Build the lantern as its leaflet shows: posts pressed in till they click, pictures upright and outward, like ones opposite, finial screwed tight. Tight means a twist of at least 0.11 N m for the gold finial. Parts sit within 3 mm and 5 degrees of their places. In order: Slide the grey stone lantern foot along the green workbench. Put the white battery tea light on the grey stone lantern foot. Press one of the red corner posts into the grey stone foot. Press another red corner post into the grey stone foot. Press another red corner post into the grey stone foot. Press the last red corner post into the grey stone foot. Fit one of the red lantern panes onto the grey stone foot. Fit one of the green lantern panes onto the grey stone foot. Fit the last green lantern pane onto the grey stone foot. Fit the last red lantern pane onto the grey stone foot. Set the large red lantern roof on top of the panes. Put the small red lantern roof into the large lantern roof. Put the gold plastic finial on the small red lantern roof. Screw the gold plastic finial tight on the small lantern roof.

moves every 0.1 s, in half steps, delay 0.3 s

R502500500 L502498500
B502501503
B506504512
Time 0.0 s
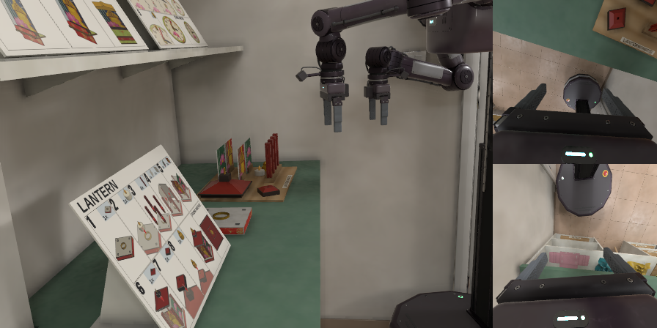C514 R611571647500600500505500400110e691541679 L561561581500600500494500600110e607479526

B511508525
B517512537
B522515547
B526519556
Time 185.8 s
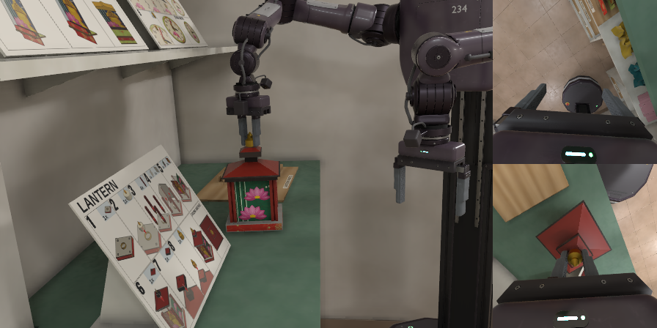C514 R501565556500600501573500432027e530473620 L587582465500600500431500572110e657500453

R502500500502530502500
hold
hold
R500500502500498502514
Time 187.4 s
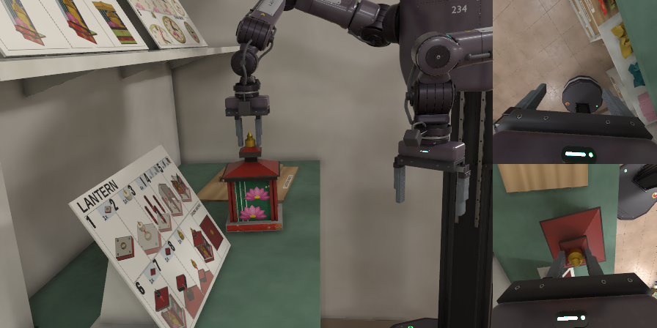C514 R501565556499600500600501499038e534461615 L587582465500600500431500572110e657500453

R504498501502398500500
R504498501502398502500e505486478
R502498498500396500500e502496488
R502498500500396500500e497504494
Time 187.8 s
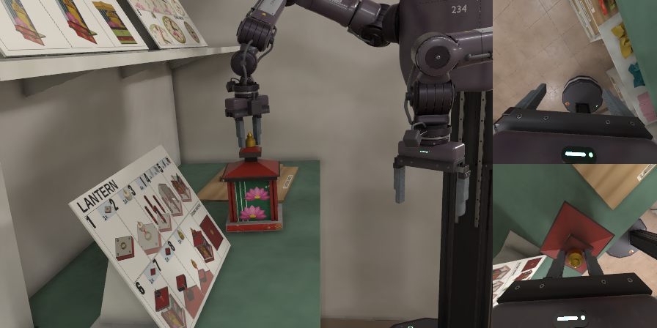C514 R501565556500600500571500570038e536457612 L586582465500600500431500572110e657500453

R502498502500398500500e499502492
R504498503500398500500e499500490
R504498503500396500500e497504494
R504498501500396500500e497502492
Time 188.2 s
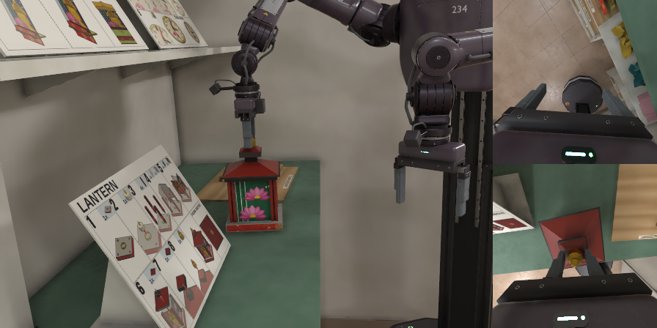C514 R501565556500600500491500600038e536456612 L587582465500600500431500572110e657500453

R502498500502398500500e497504492
R502498500500398502500e497506494
R502498500500396500500e499502492
R504498503502396500500e497504492
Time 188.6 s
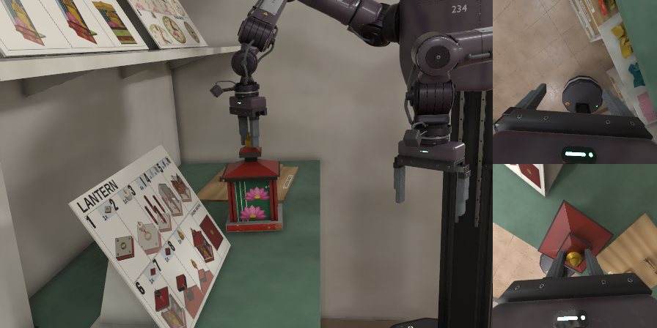C514 R501565556500600501423500564038e536456612 L587582465500600500431500572110e657500453

R504498501500396500500
R504498501500396500500e499500492
R502498500500396500500e499504492
R502498502502398500500e497504492
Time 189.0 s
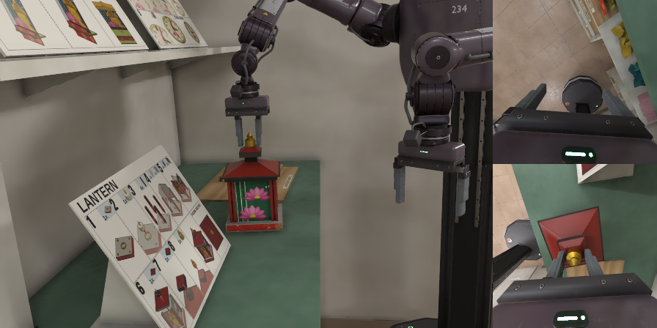C514 R501565556500600500400500490038e536456612 L586582465500600500431500572110e657500453

R502496500502400500500
R504498501500414500500
R504498501500434500500
R504496501500464500500e502500488
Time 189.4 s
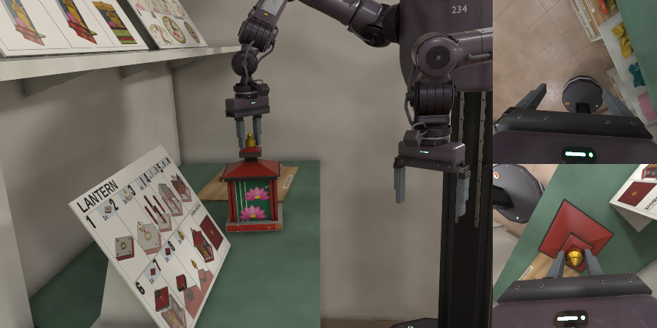C514 R500565556499600500429500430038e536455611 L586582465500600500431500572110e657500453

R502498500500488500500
hold
R502498502500500500462
hold
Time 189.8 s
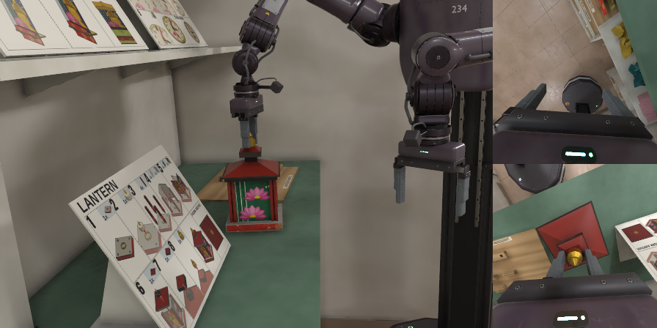C514 R501565556499600500463500407038e537453610 L587583465500600500431500572110e657500453

R504498501
hold
hold
hold
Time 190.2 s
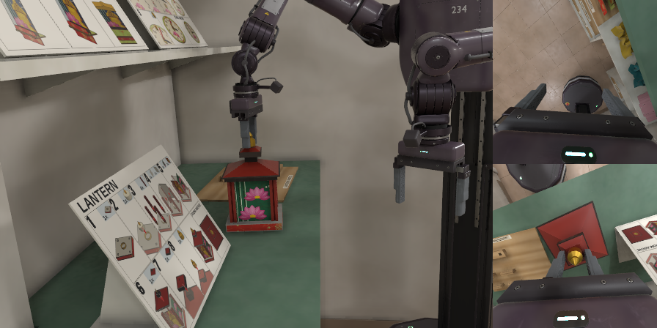C514 R500565556499600500463500407031e537453610 L587582465500600500431500572110e657500453

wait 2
R504500501500506500500
R504500501500528500500
R504500501500554500500
R504500501500580500500
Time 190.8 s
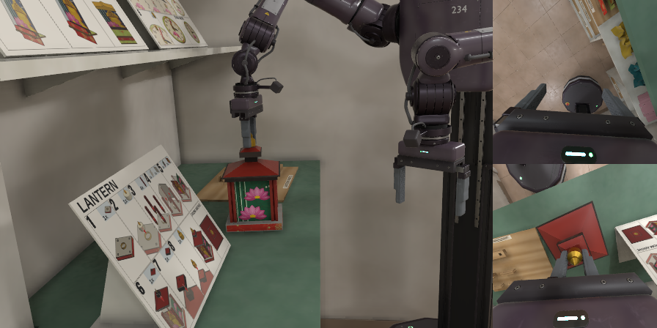C514 R500565556499600500463500407027e537454610 L587582465500600500431500572110e657500453

R504500501500598502500
R502500500498606502500e485530510
R500500500498606502500
R500500500498606502500
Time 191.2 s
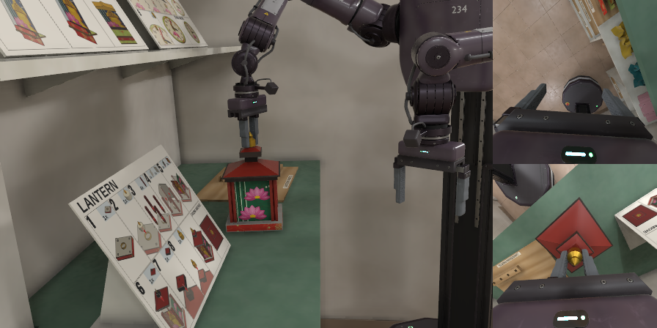C514 R501565556499600501425500434027e536457612 L587582465500600500431500572110e657500453

R500498498498606502500
R500498498498608502500e489526505
R498498500500608502500
R498498500500608502500
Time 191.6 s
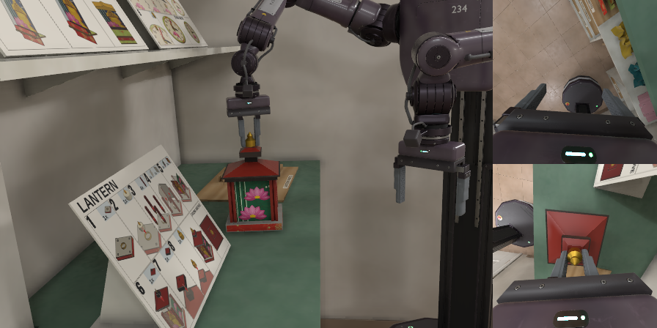C514 R501565556500600501402500519027e534462615 L587582465500600500431500572110e657500453

R498500500500606502500
R498500500500606502500e497508496
R498500500499608504500e499498492
R496500501499606504500
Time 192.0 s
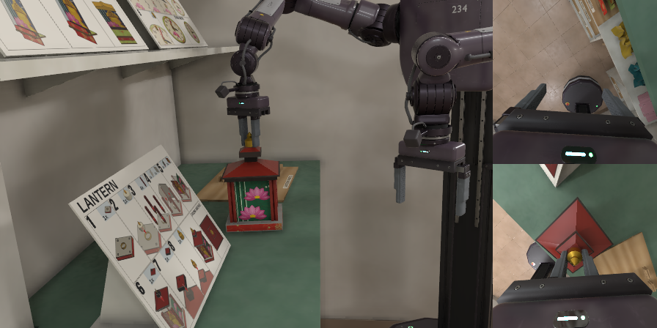C514 R501565556501600501438500578027e532466617 L587582465500600500431500572110e657500453

R496500501500606502500e501496492
R496500503500608502500
R497500504500608502500e499504496
R497500504500606502500e499498494
